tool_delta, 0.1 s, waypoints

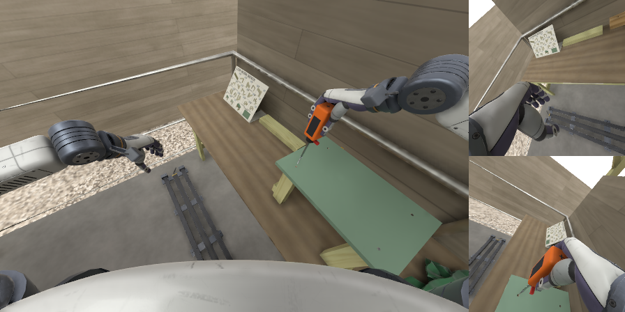R 243 305 363, -19 98 10, -36 -17 92, 38, tips 11 12 127, 20 65 127, -1 65 132, -10 41 57, -22 41 52. L -274 429 314, 0 100 0, -27 0 -96, 54, tips 15 -13 125, 21 -81 126, 4 -82 125, -13 -81 122, -27 -84 109. Base. Head 0 52. Camera 845, 0 79 62, 100 0 0

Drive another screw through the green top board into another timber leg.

R502501493499501500485t502525499i500483496m503485495r499500500l500500500 L500501500500501499499t501500500i501501500r500500500l500500500 B500500500 E499500
